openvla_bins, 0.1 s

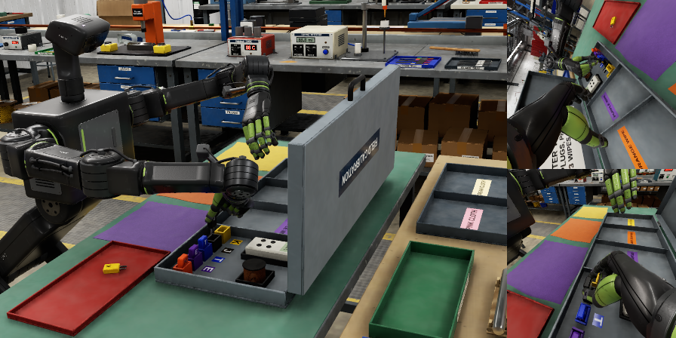R -92 106 1440, -52 68 52, 42 -32 85, 10, tips 16 29 124, 16 64 125, 7 45 63, -10 42 56, -22 42 51. L 32 -55 1608, 42 90 15, 42 -33 84, 90, tips 15 6 124, 21 -99 126, 4 -100 126, -13 -100 122, -28 -100 105. Base. Camera 679, -5 -94 -34

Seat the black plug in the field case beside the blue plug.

128 128 128 128 128 128 0 128 128 128 128 128 128 128 128 128 128 128 128 128 128 128 128 128 128 128 128 128 240 128 128 128 128 128 128 128 128 128 128 128 128 128 128 128 128 128 128
